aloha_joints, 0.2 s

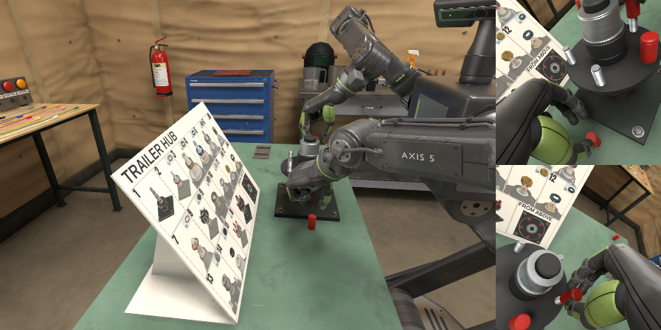R joints 131 7 -99 113 -86 89 -64, 371 32 168, -1 -1 -100, 97 -25 -1, 10, tips 15 34 124, 24 58 125, 6 59 125, -10 42 56, -22 42 51. L joints -34 111 33 128 109 -38 13, 378 199 77, -15 -20 -97, -80 59 0, 26, tips 15 -26 124, 24 -67 125, 6 -67 125, -10 -40 66, -21 -39 60. Torso joints 322. Base. Camera 428 748 423, 16 -89 -43, -99 -17 -2
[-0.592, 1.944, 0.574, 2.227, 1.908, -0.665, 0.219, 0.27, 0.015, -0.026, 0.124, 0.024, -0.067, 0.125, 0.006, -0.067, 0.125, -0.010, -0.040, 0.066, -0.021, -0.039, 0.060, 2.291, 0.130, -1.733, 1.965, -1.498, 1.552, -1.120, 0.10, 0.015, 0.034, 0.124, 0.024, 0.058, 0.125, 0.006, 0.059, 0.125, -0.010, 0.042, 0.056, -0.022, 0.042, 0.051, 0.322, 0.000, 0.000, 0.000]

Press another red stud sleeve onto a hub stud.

[-0.592, 1.944, 0.575, 2.227, 1.908, -0.665, 0.219, 0.27, 0.015, -0.027, 0.124, 0.024, -0.067, 0.125, 0.006, -0.067, 0.125, -0.010, -0.040, 0.065, -0.022, -0.039, 0.059, 2.287, 0.128, -1.737, 1.969, -1.504, 1.548, -1.114, 0.00, 0.016, 0.046, 0.120, 0.023, 0.050, 0.123, 0.006, 0.053, 0.122, -0.010, 0.042, 0.056, -0.022, 0.042, 0.051, 0.322, 0.000, 0.000, 0.000]
